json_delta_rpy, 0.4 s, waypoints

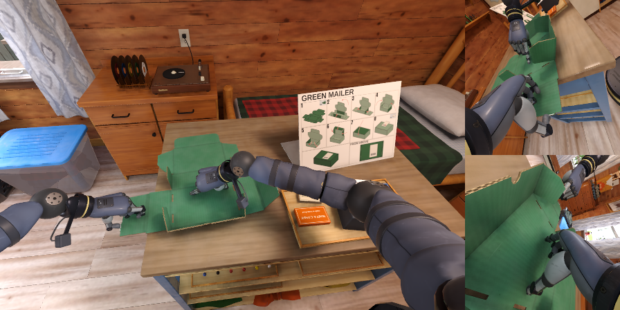R 561 -28 12, 39 -2 -92, 2 100 -1, 76, tips 15 -15 121, 15 108 123, 6 44 74, -10 41 66, -21 39 59. L 498 233 6, 3 -10 -99, -24 97 -11, 33, tips 15 -12 109, 16 -78 108, 6 -44 74, -10 -40 66, -21 -39 59. Base. Head -12 46. Camera 122 -17 633, 68 -15 -72, -22 -98 0

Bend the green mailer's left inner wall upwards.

{"right": {"position": {"x": 0.0, "y": -1.5, "z": -20.9}, "rotation": {"roll": -1.1, "pitch": 1.1, "yaw": 0.2}, "grip": 0.63, "thumb": {"thumb_x": 4.1, "thumb_y": 7.7, "thumb_z": 1.8}, "index": {"index_x": 6.0, "index_y": -2.0, "index_z": 1.0}, "middle": {"middle_x": -0.7, "middle_y": 0.1, "middle_z": 0.1}, "ring": {"ring_x": 0.0, "ring_y": 0.0, "ring_z": 0.1}, "little": {"little_x": 0.7, "little_y": 0.2, "little_z": 0.4}}, "left": {"position": {"x": 2.9, "y": -12.1, "z": 19.2}, "rotation": {"roll": -5.5, "pitch": -0.9, "yaw": 0.1}, "grip": 0.18, "thumb": {"thumb_x": 1.1, "thumb_y": -8.0, "thumb_z": -4.0}, "index": {"index_x": 0.5, "index_y": -0.2, "index_z": -0.3}, "middle": {"middle_x": 0.3, "middle_y": 0.2, "middle_z": -0.1}, "ring": {"ring_x": -0.2, "ring_y": -0.6, "ring_z": -0.9}, "little": {"little_x": 0.2, "little_y": -0.3, "little_z": -0.6}}}
